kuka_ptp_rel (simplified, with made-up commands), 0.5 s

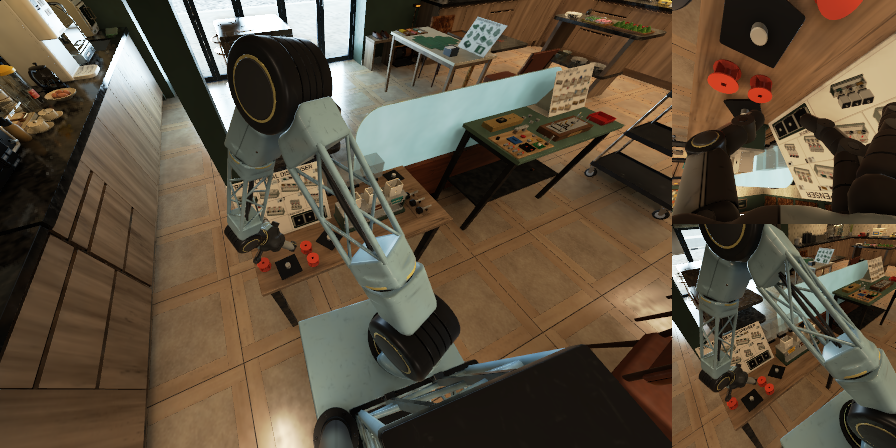R joints -23 40 21 125 -80 46 71, 560 237 141, 40 -36 -84, 75 66 7, 48, tips 0 -39 176, 30 124 157, 0 32 178, -30 125 157. Torso joints 555. Base. Camera 11 182 937, 57 -18 -80, -30 -96 0

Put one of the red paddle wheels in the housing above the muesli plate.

PTP_REL {A1 -13.73, A2 9.85, A3 -0.66, A4 -5.36, A5 -6.45, A6 10.49, A7 7.87}
GRIP(38.0)
SET_thumb({thumb_x 0.0, thumb_y 3.5, thumb_z 0.2})
SET_index({index_x 0.0, index_y 1.8, index_z -0.1})
SET_middle({middle_x 0.0, middle_y 7.5, middle_z 1.4})
SET_ring({ring_x 0.0, ring_y 1.1, ring_z -0.9})
SET_torso({t1 -1.3})
